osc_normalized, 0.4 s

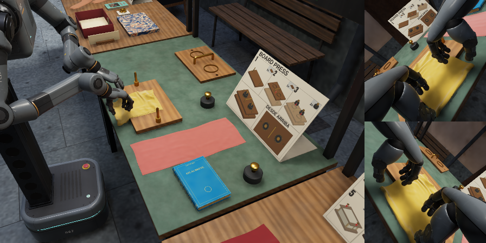R 406 -194 72, 0 0 -100, 89 46 0, 42, tips 16 17 124, 26 75 125, 6 76 125, -15 76 121. L 388 -68 72, -1 0 -100, -98 21 1, 41, tips 16 -18 124, 26 -75 124, 6 -76 125, -15 -76 121. Base. Camera 377 -1291 899, 21 73 -65, 96 -29 -1

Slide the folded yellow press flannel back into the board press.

[0.268, 0.048, 0.004, -0.029, 0.051, 0.000, 0.13, 0.000, 0.000, 0.000, 0.000, 0.000, 0.000, 0.000, 0.000, 0.000, 0.000, 0.000, 0.000, 0.260, 0.008, 0.008, 0.017, 0.055, 0.000, 0.14, 0.000, 0.000, 0.000, 0.000, 0.000, 0.000, 0.000, 0.000, 0.000, 0.000, 0.000, 0.000, 0.000, 0.000, 0.000]
